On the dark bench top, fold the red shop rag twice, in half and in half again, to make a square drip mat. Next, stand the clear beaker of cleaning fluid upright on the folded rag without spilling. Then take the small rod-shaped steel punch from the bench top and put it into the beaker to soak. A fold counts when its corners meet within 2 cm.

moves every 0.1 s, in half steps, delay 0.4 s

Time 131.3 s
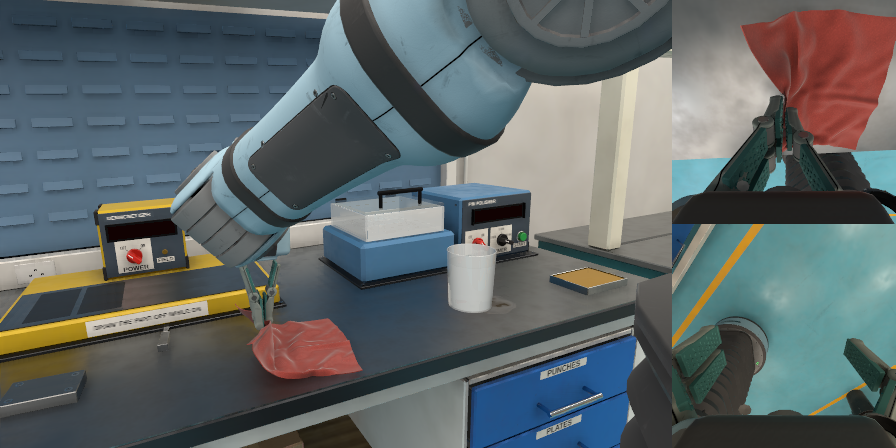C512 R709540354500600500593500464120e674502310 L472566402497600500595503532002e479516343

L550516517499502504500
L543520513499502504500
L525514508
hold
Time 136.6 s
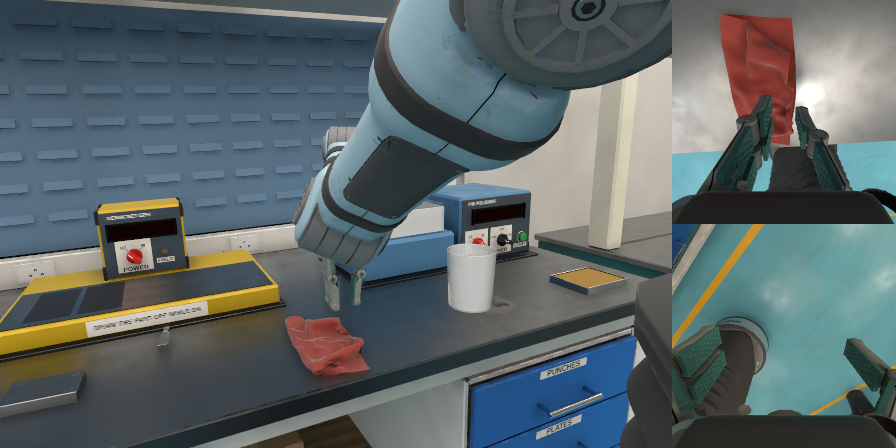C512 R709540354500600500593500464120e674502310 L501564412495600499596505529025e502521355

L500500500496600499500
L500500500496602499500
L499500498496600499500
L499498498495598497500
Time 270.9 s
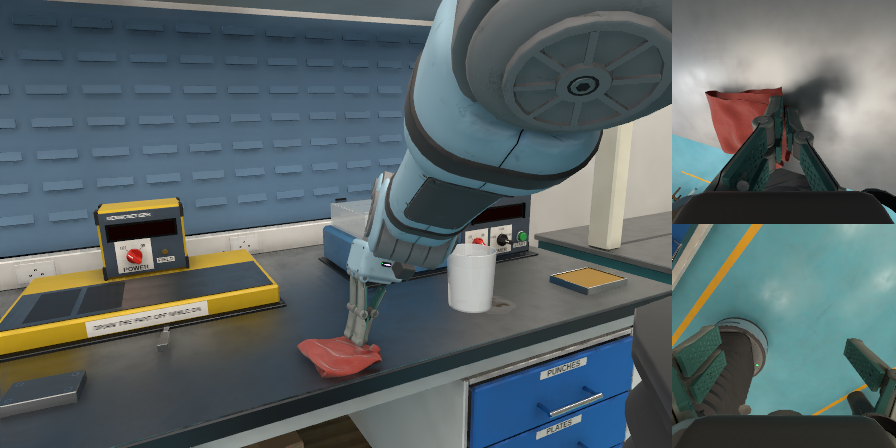C512 R710545354500600500593500464120e674507310 L507580412471594484584533542002e521524361

L500480500513498472500
L493482498513496472520
L491482498515496471500
L493482498513496472500
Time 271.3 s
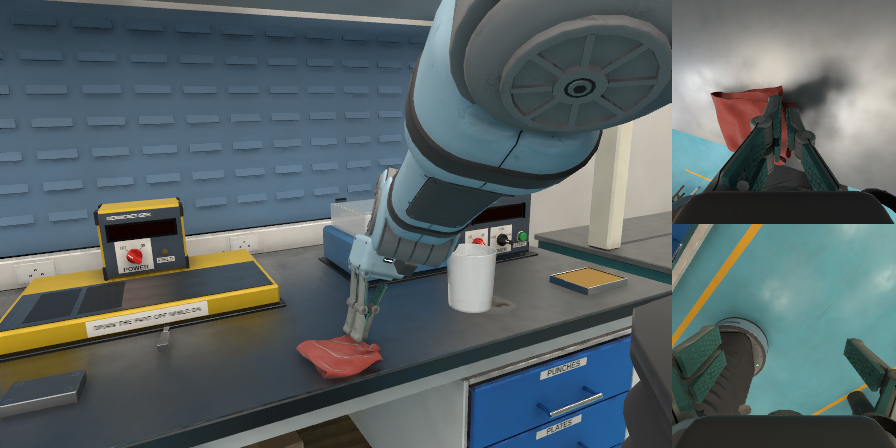C512 R709545355500600500593500464120e674506310 L507578412472595486585532543011e520525360

L496488499505498482500
L498496499502498491500
hold
hold
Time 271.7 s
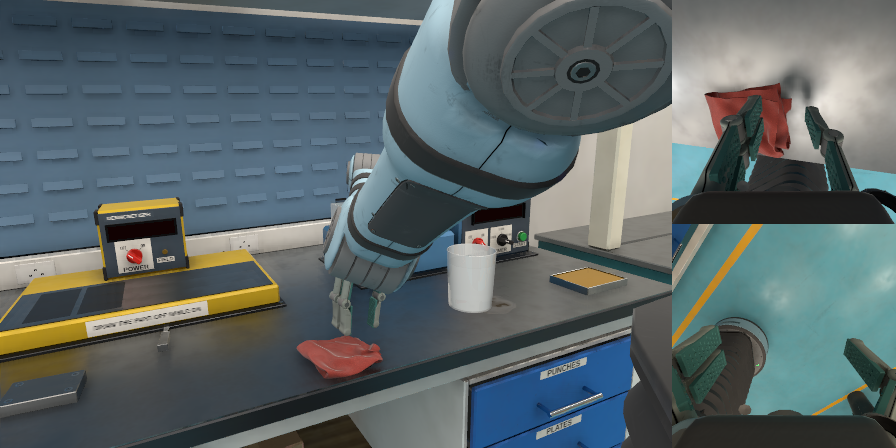C512 R709545354500600500593500464120e674506310 L507574412492600497588509547049e507529355

L496506501490500503482
L493512504481500505465
L493514504479498506500
L495514504481498507500
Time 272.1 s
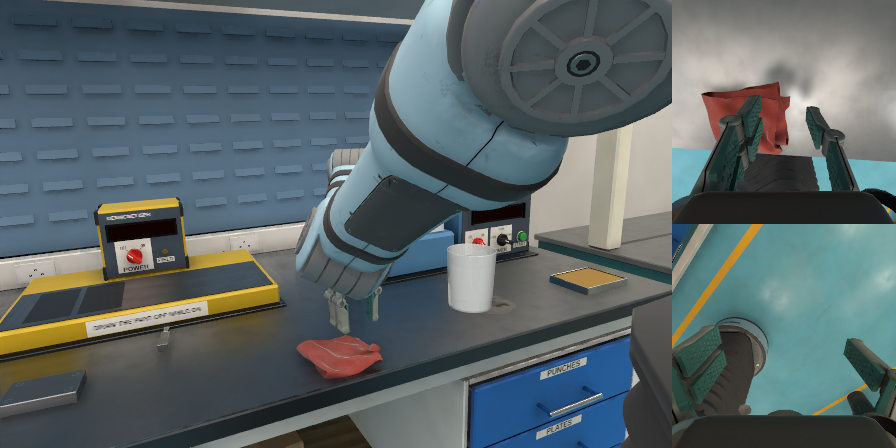C512 R709545354500600500593500464120e674506310 L506572412500600500588500548048e502529353

L499516502488500510500
L502520501494502510500
L502520501
L500516500
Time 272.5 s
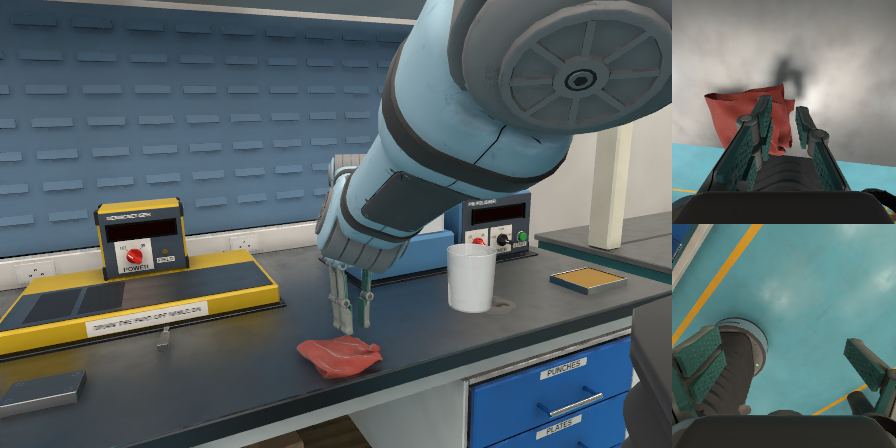C512 R709545354500600500593500464120e674507310 L505575412498599488587507548016e508523359

L500510500
L499504502501500502493
L496506501496500507494
L496506499493500512500
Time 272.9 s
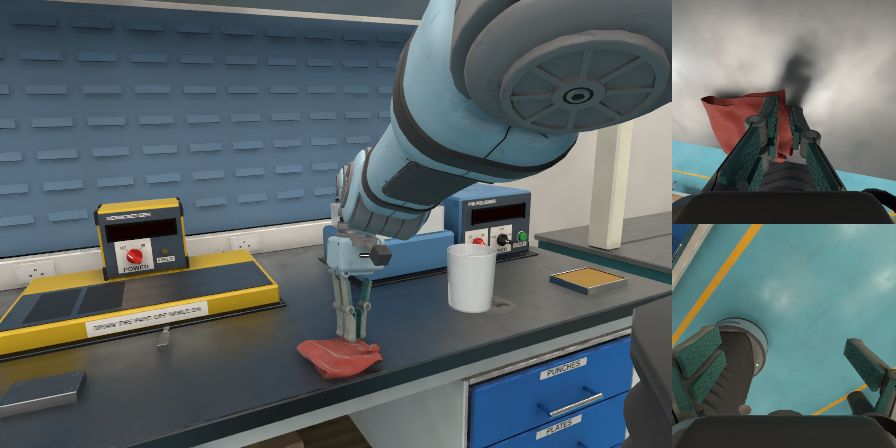C512 R709545354500600500593500464120e674506310 L505579412493598482587515547013e514517363

L498504499495500512500
L499504498
hold
hold
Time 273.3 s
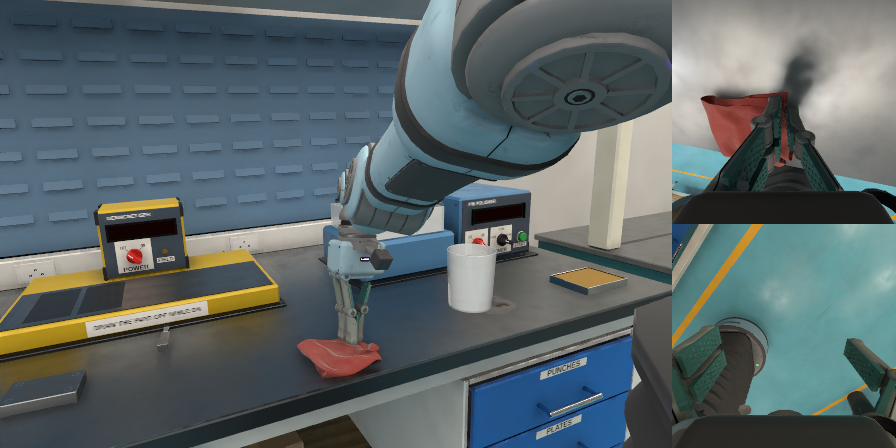C512 R709545354500600500593500464120e674506310 L504580412491598481586517547004e515515364

hold
hold
L498498499499500498500
L498490499501500496510
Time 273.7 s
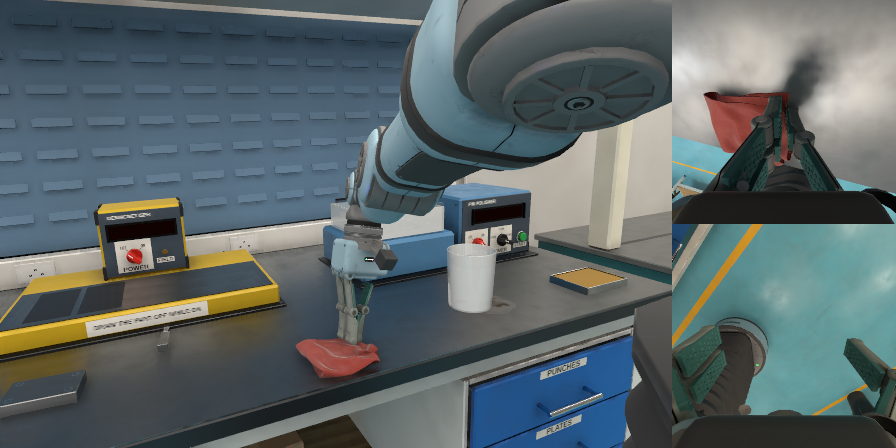C512 R710545354500600500593500464120e674506310 L504580412486597479585523547004e518512366

L500480500504500491500
L502476501509498487526
L504478501515490487500
L504482499520482490525
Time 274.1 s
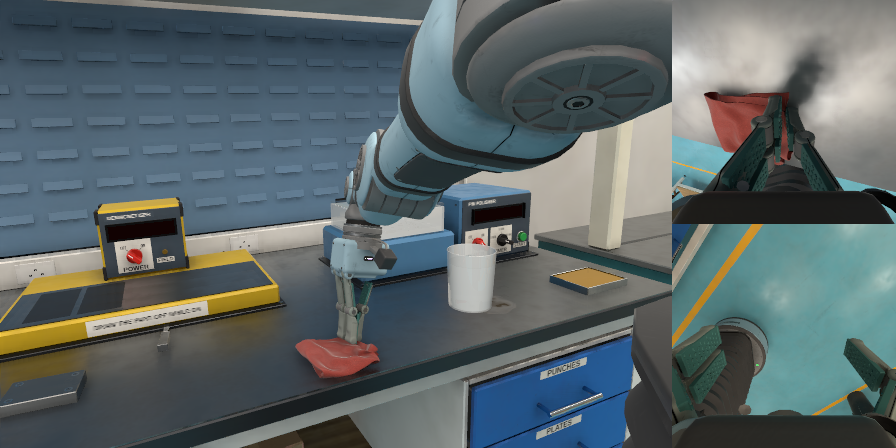C512 R710545354500600500593500464120e674506310 L504580412487597479586522547004e517513366

L501484498523480492500
L499486498521480492500
L501492498510488493500
hold
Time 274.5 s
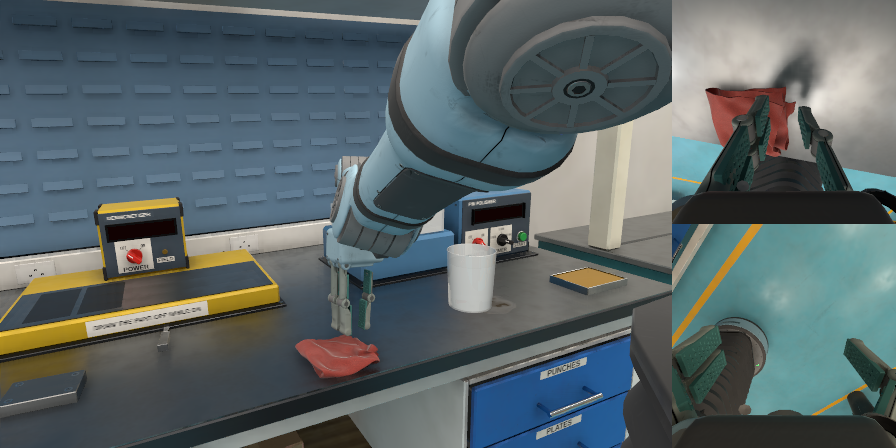C512 R709545354500600500593500464120e674506310 L505575413495599488584511553033e511521361

hold
L500498500500454500500
L500498500500408500500
L499500498500392500500
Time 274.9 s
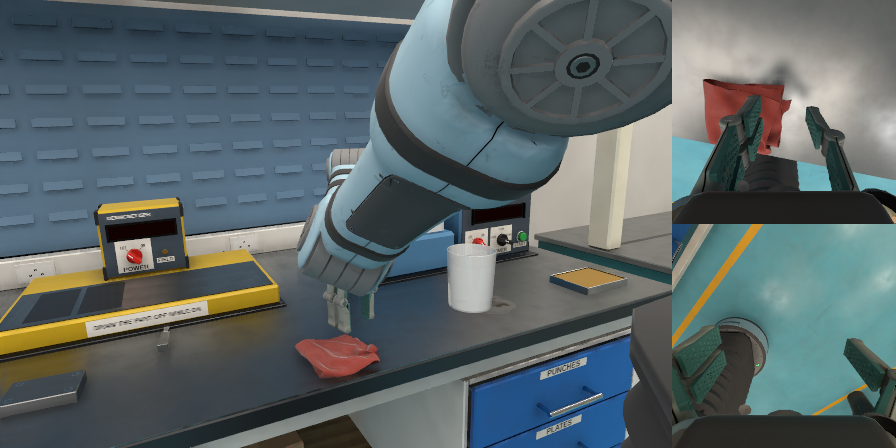C512 R709545354500600500593500464120e674506310 L505572412500600500578500562048e503528354

L499500498500392500500
L500500500500392500500
L498500501500394500493
L493502504502420499500
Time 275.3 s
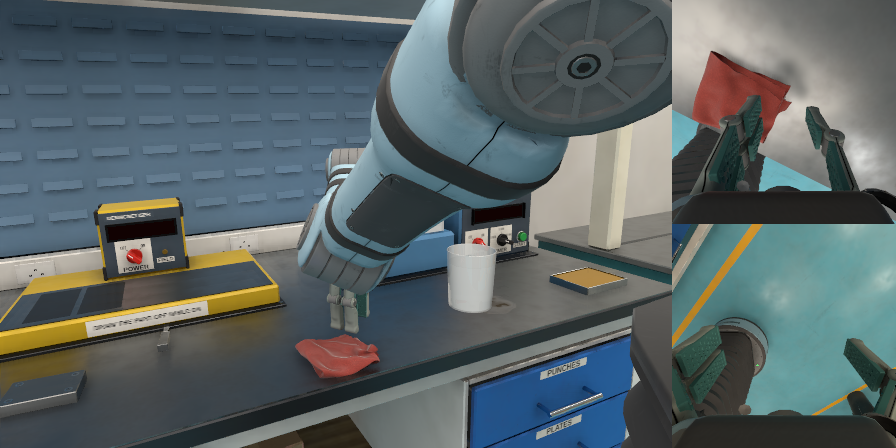C512 R709545354500600500593500464120e674506310 L505572413500600500543500590048e503528354

L485502506502448499490
L481504507500462500500
L483504507500466500500
L491502505501480502500
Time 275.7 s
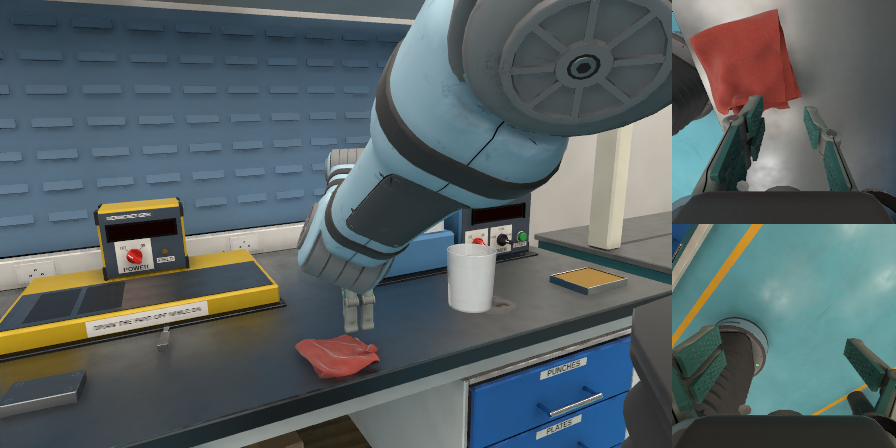C512 R709545354500600500593500464120e674506310 L505572413500600499467501594041e503528354

L497498503501494502500
L500498500
hold
L500504500499500498500
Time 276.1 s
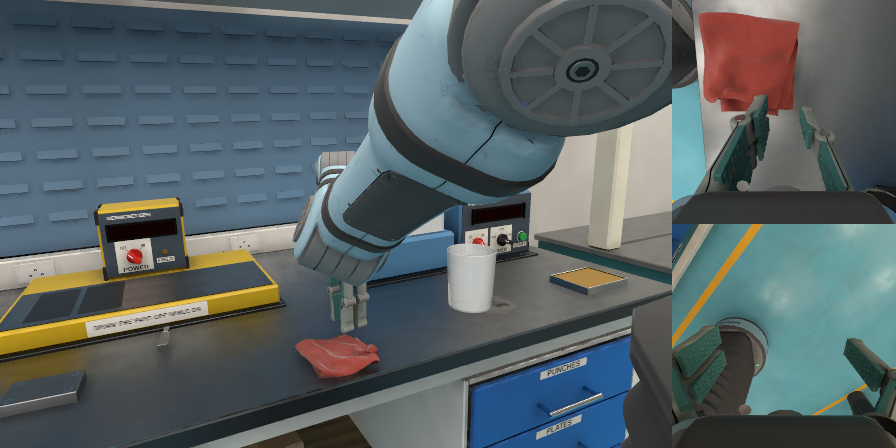C512 R709545354500600500593500464120e674506310 L501573414500600499441501581034e502526355

L498518501494500493500
L498532501487500491497
L501532502490500493500
L502520501495500497500
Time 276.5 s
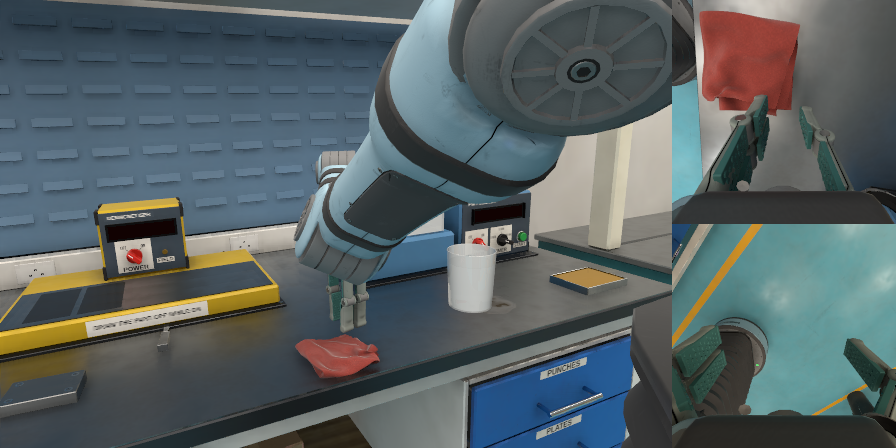C512 R709545354500600500593500464120e674506310 L501573414500600500440500580034e502526355

L500508500
L499502498500500500495
L501500498
L501500498499500498494
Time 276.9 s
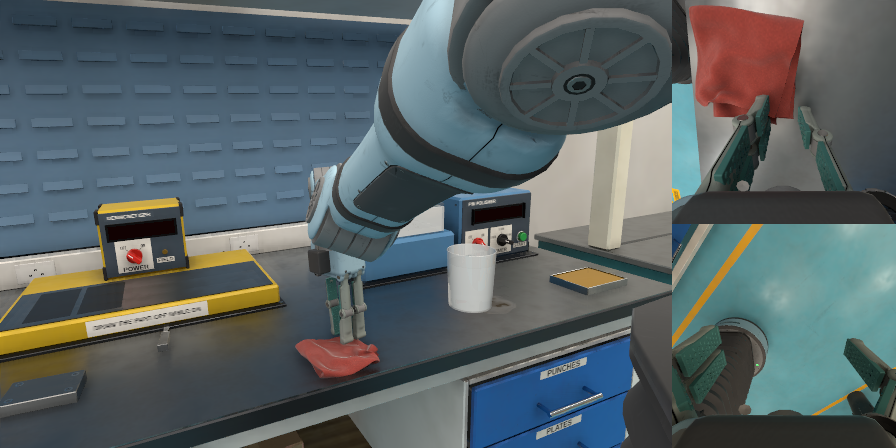C512 R709545355500600500593500464120e674506310 L501580414506599492440510580031e505521359

L503502497
L503502495498500499495
L503500495
L503500495498500499495
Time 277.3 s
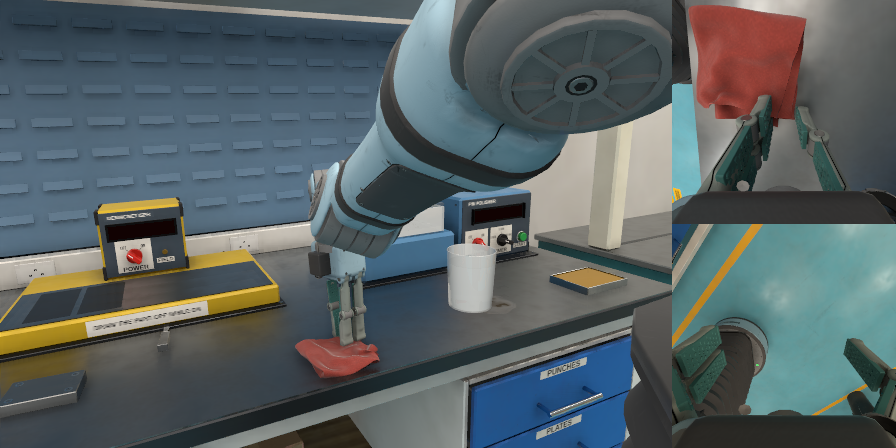C512 R709545354500600500593500464120e674506310 L501580414506599491440511580024e506520360

L503502495
L505502495498500499495
L505502495498500499495
L503502495
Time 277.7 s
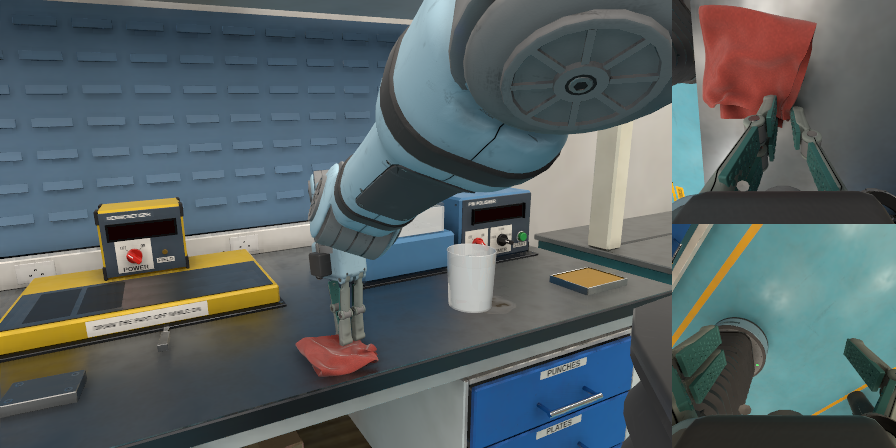C512 R709545354500600500593500464120e674506310 L502580413507599490441512579013e505521359

L501504498
hold
L500504500500500500490
hold
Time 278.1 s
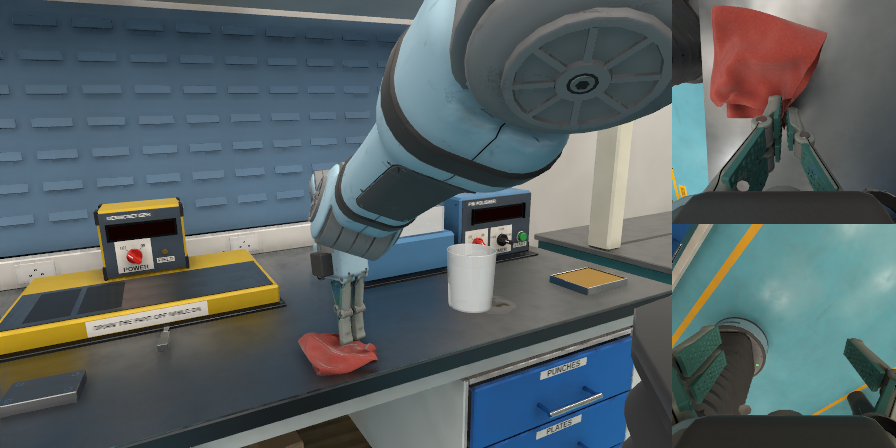C512 R710545354500600500593500464120e674506310 L503580412508599489441514579004e506521359

hold
hold
hold
L499502502507500504511
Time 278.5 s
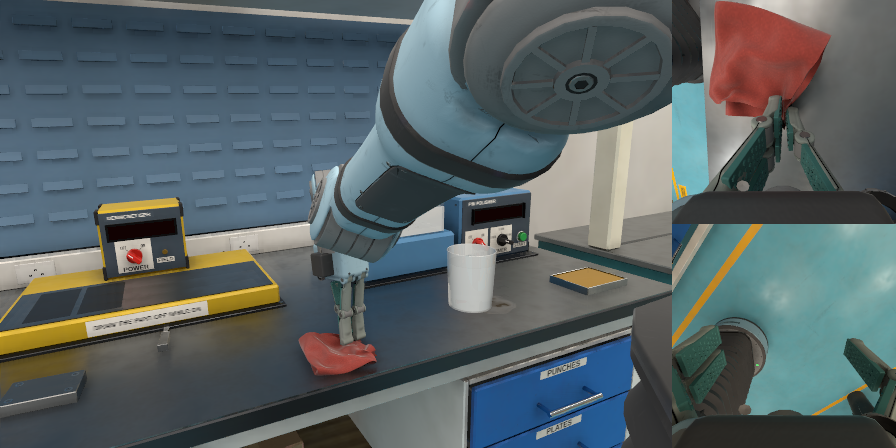C512 R709545354500600500593500464120e674506310 L503580412508599489441514579004e505521359

L495498505513500509521
L493494506513500511500
L495488505513500509511
L495474505510500506500
L493464506
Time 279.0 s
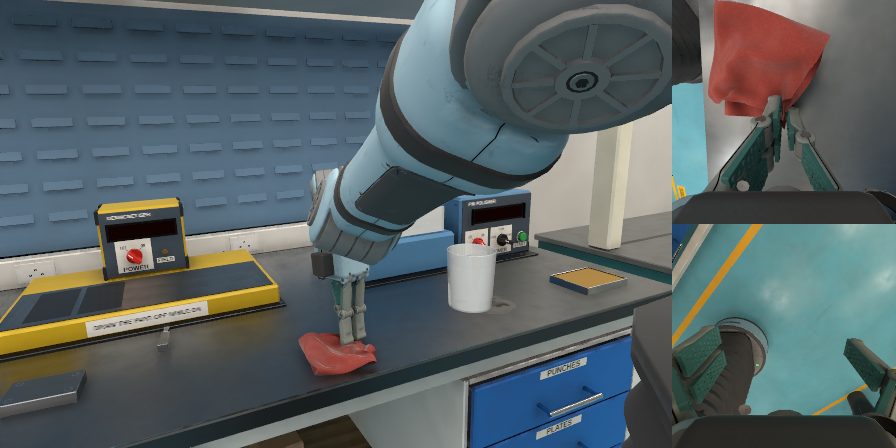C512 R709545354500600500593500464120e674506310 L503580412507599491440511579009e505523358

L495474505
hold
hold
hold
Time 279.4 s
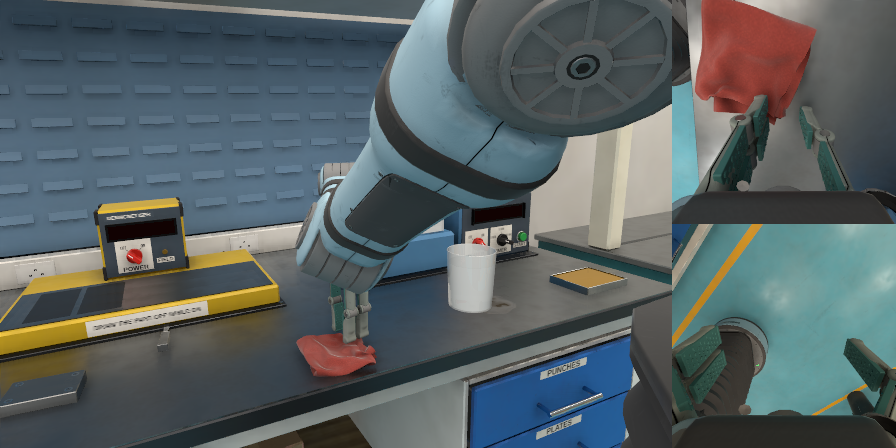C512 R709545354500600500593500464120e674506310 L502576414500600500440500580034e502527354

L499498498500546500500
L499498498500594500500
L500500500498610501500
L500500500498610501500
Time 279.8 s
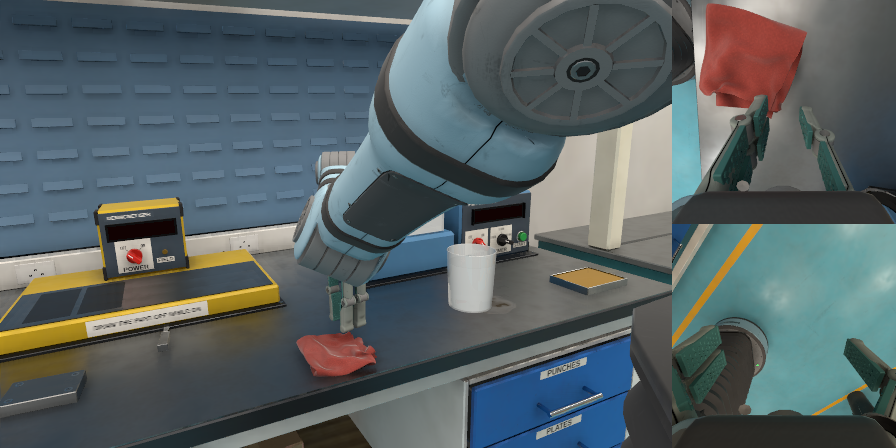C512 R709545355500600500593500464120e674506310 L501573414500600500440500580034e502526355

L500500500500608500500
L500500500500606500500
L500500500500602500500
L502500499500594500507
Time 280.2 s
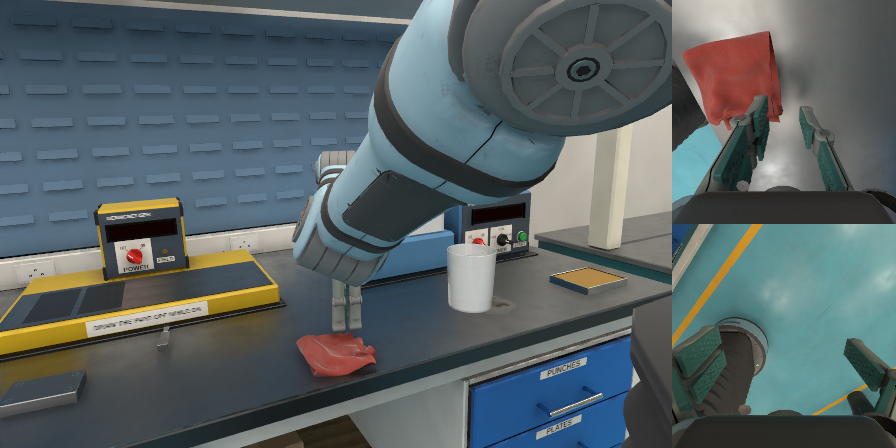C512 R709545354500600500593500464120e674506310 L501573414500600500492500600034e502526355

L507498496500572500500
L512498492498546501514
L514498490498536501500
L514498490499532498500
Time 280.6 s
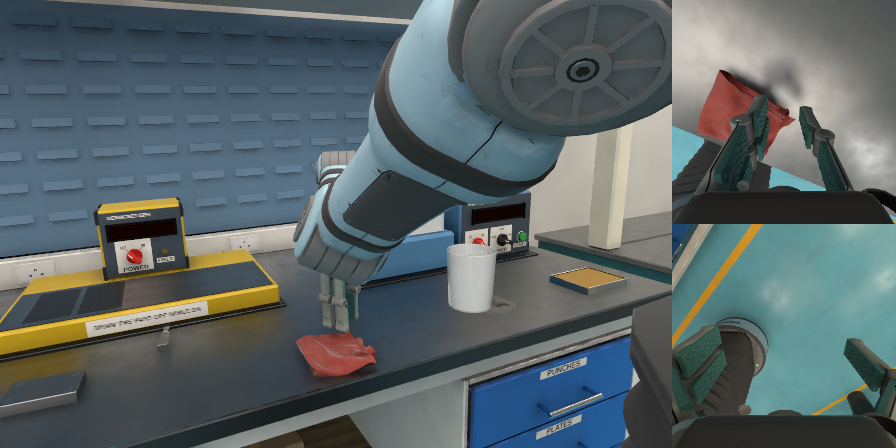C512 R709545354500600500593500464120e674506310 L501573414500600500566500575034e502526355

L509500493499520498500
hold
hold
hold
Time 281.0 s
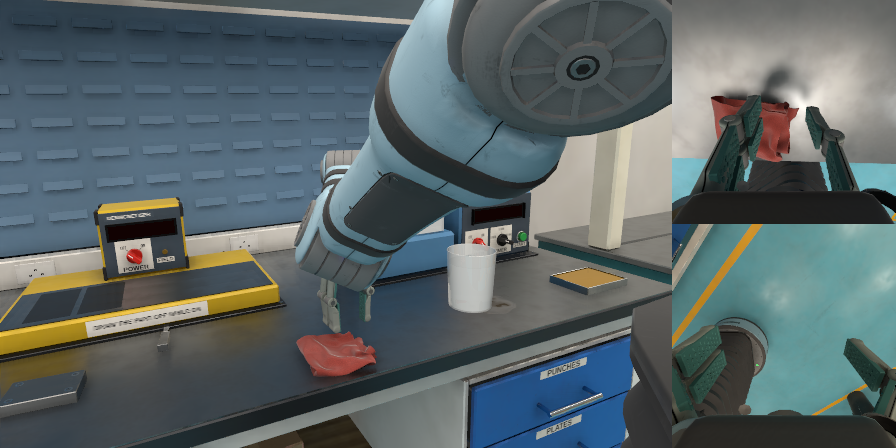C512 R709545354500600500593500464120e674506310 L503573413499600500592501540048e502527354

L505504503499514504492
L510510506500530506484
L512514505498534509500
L511516503498532509495
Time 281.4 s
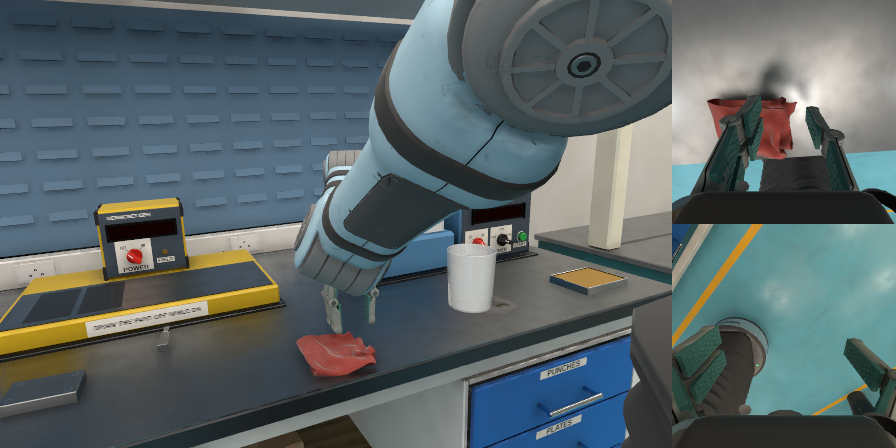C512 R709545354500600500593500464120e674506310 L504573412500600500595500532048e502528354

L507518502500520508500
L502522499500506508500
L498518499500500508500
L500512500
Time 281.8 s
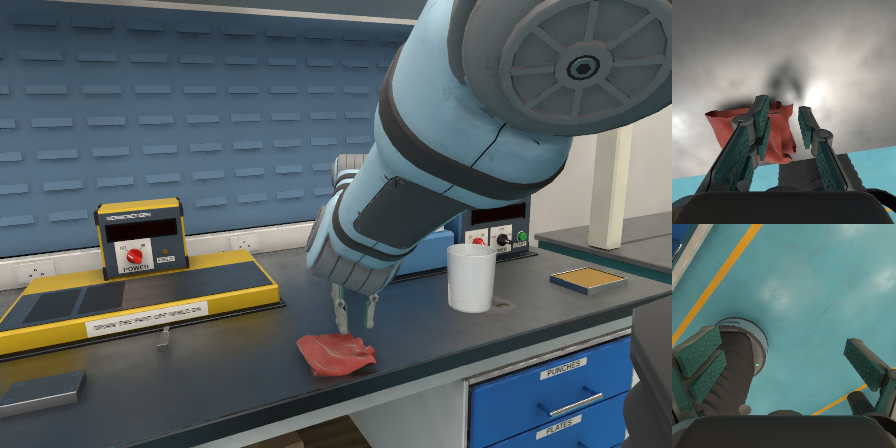C512 R709545354500600500593500464120e674506310 L506575413496600499599504515032e506528355

L500506500
L500502500500500500494
L498500499501500502500
L496500499501500504491
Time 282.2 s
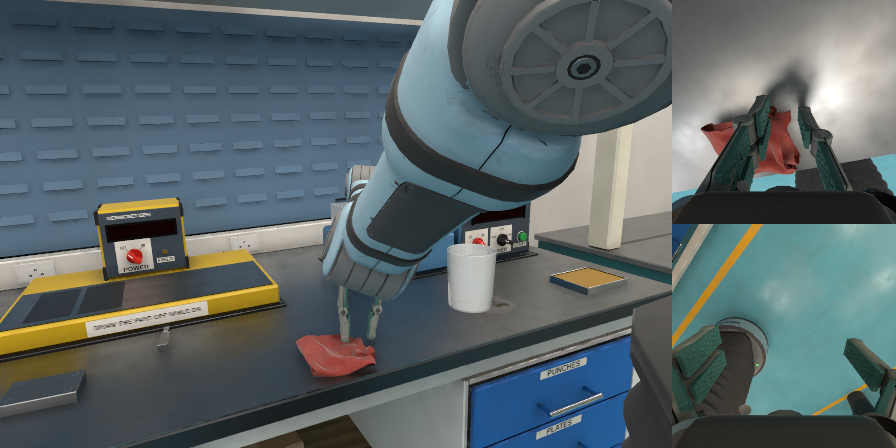C512 R709545354500600500593500464120e674506310 L507579413490599499599510506031e509530354

L494500500
L496500501499500502494
L496500501
L496500499501500502496
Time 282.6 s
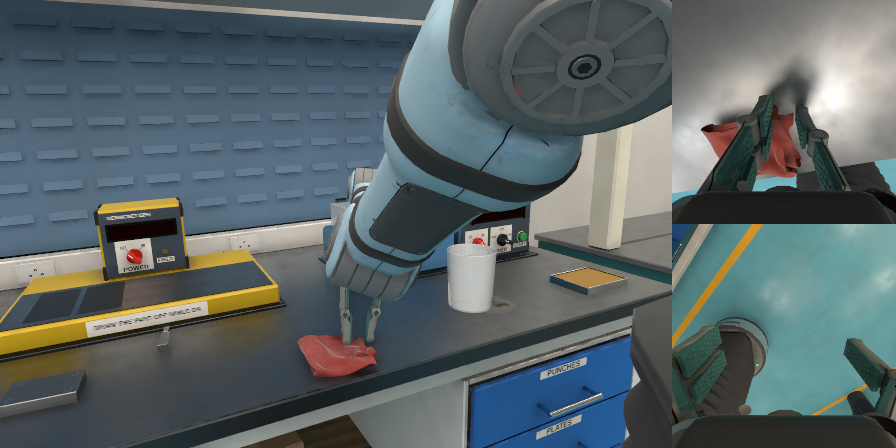C512 R709545354500600500593500464120e674506310 L507580413489599499599511506025e509530354

L494500500
L494502500500500500495
L494502500500500500495
L496500499
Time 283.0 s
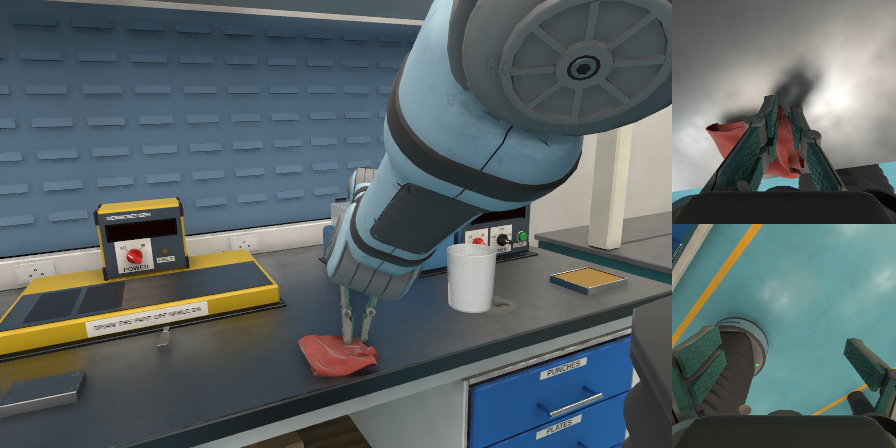C512 R709545354500600500593500464120e674506310 L506580414487599499599513506014e510530355

L496500499
hold
L500502500500500500490
hold
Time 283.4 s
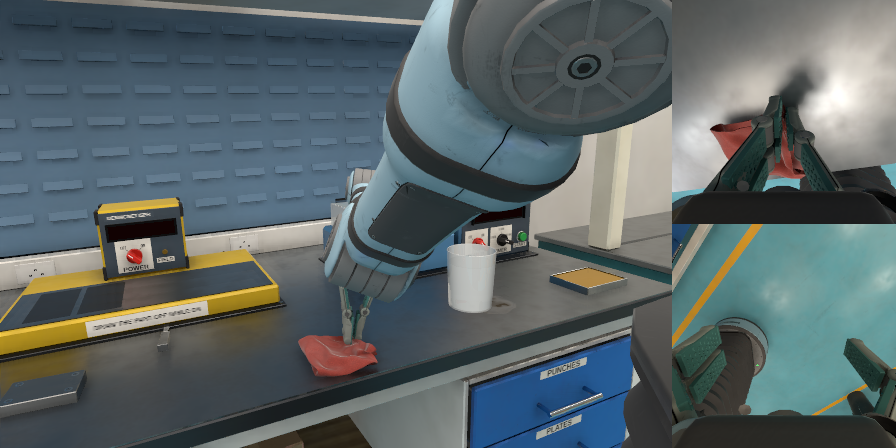C512 R709545354500600500593500464120e674506310 L504580413486599499599514506004e509530354

L500500500
hold
hold
hold
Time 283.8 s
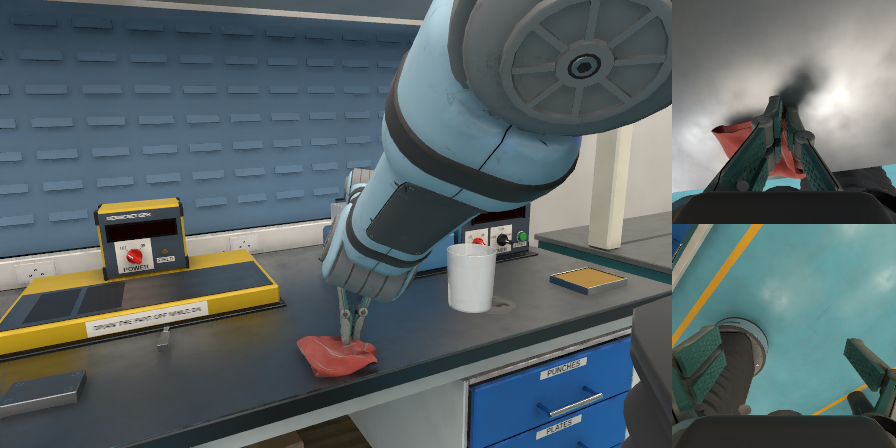C512 R709545354500600500593500464120e674506310 L504580413486599499599514506004e509530354

hold
L502498499500500492511
L506494500500500485521
L508492500501500483500
L506486500501498483529
L504472499501490487500
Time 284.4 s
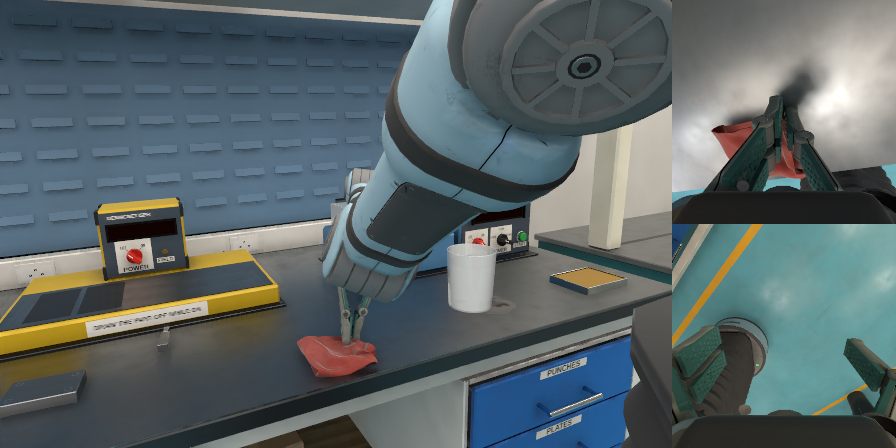C512 R709545354500600500593500464120e674506310 L504580413486599499599514506003e509530354

L501460498500482494500
L501472498
L499492498500496500500
hold
